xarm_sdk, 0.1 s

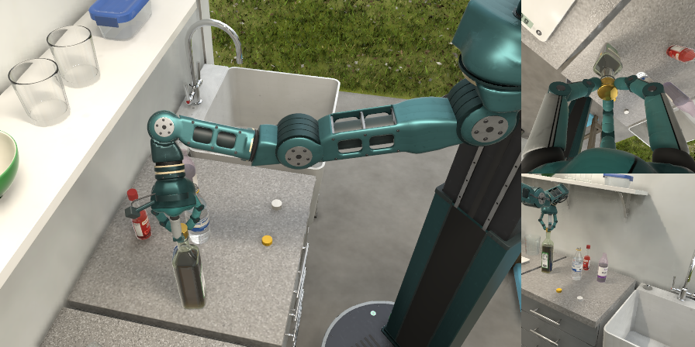R 603 -271 293, 1 0 -100, -42 -91 -1, 25, tips 0 -21 151, 17 10 151, -19 11 151. Camera 798 384 1120, -37 -60 -71, -85 53 -1
arm.set_servo_cartesian([603.1, -271.1, 293.4, -179.7, -0.3, -24.9])
arm.set_gripper_position(145)
arm.move_thumb(0.0, -20.7, 151.2)
arm.move_index(17.2, 9.9, 151.0)
arm.move_middle(-19.1, 11.0, 151.4)

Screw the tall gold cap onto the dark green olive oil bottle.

arm.set_servo_cartesian([603.1, -271.3, 284.1, -179.9, -0.3, -25.4])
arm.set_gripper_position(59)
arm.move_thumb(-1.0, 2.3, 138.2)
arm.move_index(-11.8, -2.1, 133.0)
arm.move_middle(12.9, -9.0, 127.4)
